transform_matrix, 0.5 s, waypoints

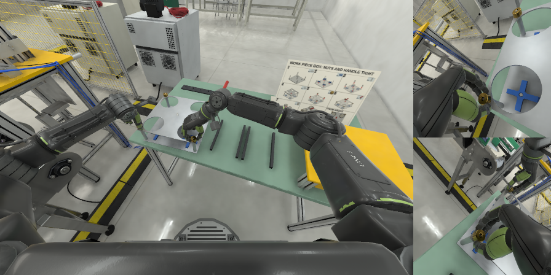R 477 58 107, -2 0 -100, 3 100 0, 19, tips 15 30 124, 24 64 125, 7 64 125, -10 40 65, -21 39 60. L 552 321 108, 0 0 -100, -85 -52 0, 18, tips 16 -30 124, 24 -62 125, 6 -64 125, -10 -40 65, -22 -39 59. Base. Head 0 52. Camera 101 1 591, 62 0 -79, 0 -100 0
right matrix: -1.000 0.026 -0.018 0.477 0.026 1.000 -0.002 0.058 0.018 -0.002 -1.000 0.107; gripper: 0.019; thumb: 0.015 0.030 0.124; index: 0.024 0.064 0.125; middle: 0.007 0.064 0.125; ring: -0.010 0.040 0.065; little: -0.021 0.039 0.060
left matrix: 0.522 -0.853 0.001 0.552 -0.853 -0.522 0.004 0.321 -0.003 -0.003 -1.000 0.108; gripper: 0.018; thumb: 0.016 -0.030 0.124; index: 0.024 -0.062 0.125; middle: 0.006 -0.064 0.125; ring: -0.010 -0.040 0.065; little: -0.022 -0.039 0.059
base: 0.000 0.000 0.000
head: -0.001 0.902

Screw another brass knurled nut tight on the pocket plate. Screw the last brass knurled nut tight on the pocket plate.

right matrix: -0.655 0.755 -0.015 0.476 0.755 0.655 0.003 0.058 0.012 -0.009 -1.000 0.108; gripper: 0.002; thumb: 0.018 0.052 0.117; index: 0.022 0.053 0.122; middle: 0.005 0.052 0.120; ring: -0.010 0.040 0.060; little: -0.020 0.040 0.055
left matrix: -0.355 -0.935 0.002 0.550 -0.935 0.355 0.007 0.322 -0.007 0.001 -1.000 0.109; gripper: 0.001; thumb: 0.016 -0.048 0.118; index: 0.022 -0.052 0.122; middle: 0.006 -0.054 0.121; ring: -0.010 -0.040 0.060; little: -0.020 -0.040 0.055
